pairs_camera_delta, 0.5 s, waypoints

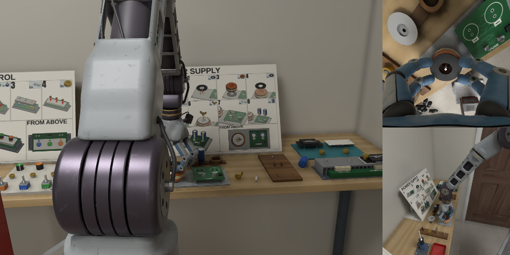R -52 111 1031, 2 94 35, 81 19 -56, 45, tips 18 -31 133, 18 30 131, -18 29 130, -18 -31 131. Base. Camera 476, -2 -95 -32

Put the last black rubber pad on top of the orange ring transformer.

position x=+0 y=+3 z=+1 grip=+2 thumb thumb_x=+0 thumb_y=-1 thumb_z=+1 index index_x=+0 index_y=+1 index_z=+0 middle middle_x=+0 middle_y=+1 middle_z=+0 ring ring_x=+0 ring_y=-1 ring_z=+2 | base forward=+0 left=+0 turn_left=+0.0
